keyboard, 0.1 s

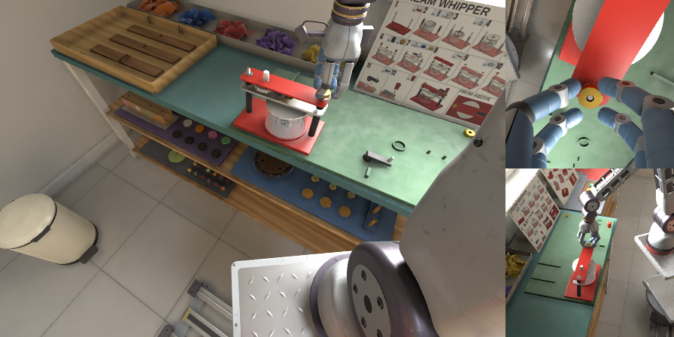R 174 344 455, 2 100 -1, 4 1 100, 16, tips 18 -16 146, 18 16 146, -18 16 146, -18 -16 147. Head -5 56. Camera 534, 0 83 55, 100 0 0

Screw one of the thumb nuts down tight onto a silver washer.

> q11 x1
